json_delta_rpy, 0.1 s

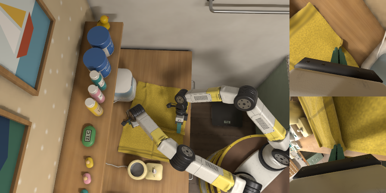R 569 183 930, -42 45 -79, 46 -64 -62, 2. L 817 383 933, 18 20 -96, 95 -28 12, 2. Camera 387 450 2526, 30 -15 -94, -64 -76 -8

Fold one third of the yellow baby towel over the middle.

{"right": {"position": {"x": 1.9, "y": -2.0, "z": -5.0}, "grip": 0.00}, "left": {"position": {"x": 1.7, "y": -2.6, "z": -6.0}, "rotation": {"roll": -0.1, "pitch": -0.1, "yaw": 0.2}, "grip": 0.00}}
